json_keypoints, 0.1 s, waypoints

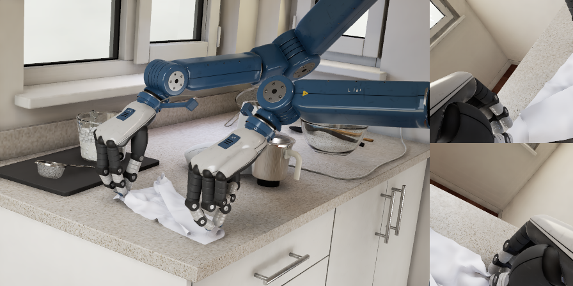R 534 -704 34, -1 0 -100, 97 -26 -1, 0, tips 22 57 178, 34 73 179, 10 72 179, -14 59 82, -31 59 74. L 588 -410 49, 0 0 -100, -90 44 0, 5, tips 21 -53 176, 33 -80 178, 9 -80 178, -14 -57 94, -30 -56 85. Camera 1674 309 532, -81 -54 -24, -57 82 8
{"right": {"points": [534.7, -704.5, 153.7, 524.2, -701.9, 33.8, 543.5, -707.0, 33.7], "thumb": [21.9, 56.7, 177.6], "index": [33.7, 72.9, 178.5], "middle": [9.6, 72.3, 179.3], "ring": [-13.8, 58.7, 81.6], "little": [-30.6, 58.5, 73.6]}, "left": {"points": [588.3, -410.4, 168.9, 576.7, -404.6, 48.9, 599.4, -415.7, 48.8], "thumb": [21.1, -53.1, 176.3], "index": [33.4, -79.7, 177.6], "middle": [8.9, -79.6, 177.8], "ring": [-14.0, -57.4, 94.1], "little": [-30.2, -55.5, 84.9]}}

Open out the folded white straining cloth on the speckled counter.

{"right": {"points": [536.1, -705.0, 155.7, 524.0, -702.1, 36.0, 543.3, -707.2, 35.5], "thumb": [21.7, 69.1, 173.8], "index": [32.2, 67.7, 176.7], "middle": [8.7, 65.1, 175.4], "ring": [-14.8, 60.7, 79.6], "little": [-30.3, 58.8, 72.6]}, "left": {"points": [587.7, -410.3, 170.9, 576.6, -404.6, 50.8, 599.3, -416.0, 50.9], "thumb": [20.8, -52.8, 176.4], "index": [33.4, -79.8, 177.6], "middle": [8.9, -79.8, 177.9], "ring": [-14.1, -57.4, 94.2], "little": [-29.2, -55.2, 84.7]}}
